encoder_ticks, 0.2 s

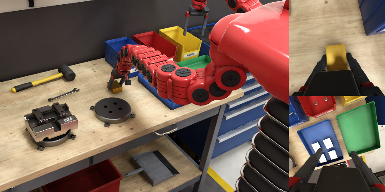R joints 48 36 -27 5 17 -40 39, 663 -209 288, 0 0 -100, -42 -91 0, 80. L joints 47 27 -30 -3 -14 -16 15, 768 173 24, 43 -3 -90, -6 -100 0, 54. Torso joints 784. Camera -462 943 989, 64 -51 -57, -56 -82 9
2589,2459,1740,2106,2244,1592,2492,80,2577,2357,1708,2012,1884,1867,2220,54,784

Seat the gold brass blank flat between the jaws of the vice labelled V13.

2589,2459,1740,2106,2244,1592,2492,80,2582,2357,1707,2012,1888,1868,2217,42,784
